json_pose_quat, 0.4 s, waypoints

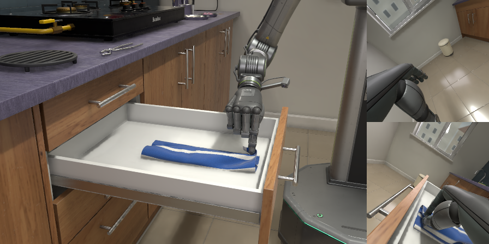R 462 -376 608, 33 8 -94, 94 0 33, 0, tips 16 48 149, 19 64 150, 8 53 75, -12 51 67, -26 49 61. L 729 265 913, 0 0 -100, -100 0 0, 114, tips 18 13 147, 25 -124 148, 5 -125 149, -15 -125 145, -33 -123 122. Camera 1328 -280 998, -89 -29 -35, -31 95 1
{"right": {"position": [0.462, -0.376, 0.608], "rotation": [0.090, 0.690, 0.703, 0.148], "gripper": 0.000, "thumb": [0.016, 0.048, 0.149], "index": [0.019, 0.064, 0.150], "middle": [0.008, 0.053, 0.075], "ring": [-0.012, 0.051, 0.067], "little": [-0.026, 0.049, 0.061]}, "left": {"position": [0.729, 0.265, 0.913], "rotation": [0.000, 0.707, -0.707, -0.001], "gripper": 0.114, "thumb": [0.018, 0.013, 0.147], "index": [0.025, -0.124, 0.148], "middle": [0.005, -0.125, 0.149], "ring": [-0.015, -0.125, 0.145], "little": [-0.033, -0.123, 0.122]}}

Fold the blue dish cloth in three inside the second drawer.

{"right": {"position": [0.482, -0.367, 0.603], "rotation": [0.089, 0.709, 0.683, 0.154], "thumb": [0.019, 0.063, 0.144], "index": [0.021, 0.050, 0.145], "little": [-0.025, 0.049, 0.061]}}
